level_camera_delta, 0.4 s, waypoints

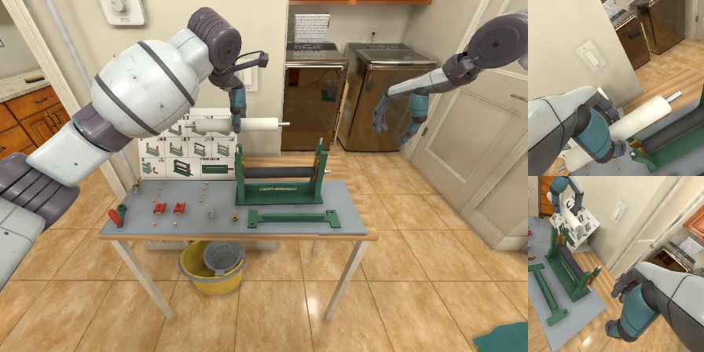R 350 263 532, 1 100 0, -45 0 89, 48, tips 21 24 153, 34 93 155, 10 92 155. L -80 275 612, 0 100 -5, 2 -5 -100, 33, tips 22 -30 153, 33 -83 155, 8 -83 155. Base. Head -4 38. Camera 590, 0 62 79, 100 0 0

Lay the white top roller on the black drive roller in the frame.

R500500499500500500501t500501500m500500500 L602519503504499500485t502472492i498515496m500515494 B500500500
